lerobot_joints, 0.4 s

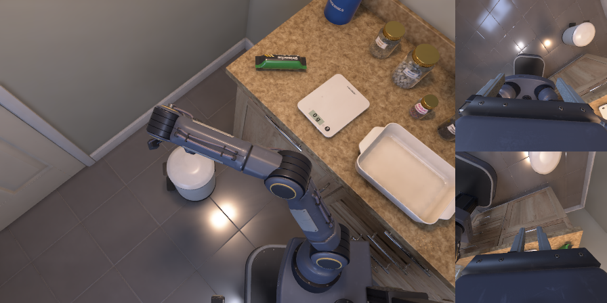R joints 11 31 -9 51 -34 106 -53, 449 -489 1062, -34 -21 -92, 50 -87 2, 24. L joints -50 29 -4 51 -13 115 42, 378 -5 1222, 0 0 -100, 0 -100 0, 110. Torso joints 444. Camera 375 -140 1968, 0 -32 -95, -100 -5 2
{"right_j1.pos": 11.4, "right_j2.pos": 30.8, "right_j3.pos": -8.6, "right_j4.pos": 50.7, "right_j5.pos": -34.0, "right_j6.pos": 106.2, "right_j7.pos": -52.7, "right_grip.pos": 22, "left_j1.pos": -49.7, "left_j2.pos": 28.8, "left_j3.pos": -3.7, "left_j4.pos": 50.8, "left_j5.pos": -13.2, "left_j6.pos": 114.6, "left_j7.pos": 42.2, "left_grip.pos": 100, "t1.pos": 444.4}

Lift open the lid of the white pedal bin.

{"right_j1.pos": 9.2, "right_j2.pos": 39.0, "right_j3.pos": -9.4, "right_j4.pos": 49.0, "right_j5.pos": -42.6, "right_j6.pos": 106.6, "right_j7.pos": -63.7, "right_grip.pos": 22, "left_j1.pos": -49.7, "left_j2.pos": 28.8, "left_j3.pos": -3.7, "left_j4.pos": 50.8, "left_j5.pos": -13.2, "left_j6.pos": 114.6, "left_j7.pos": 42.2, "left_grip.pos": 100, "t1.pos": 444.4}
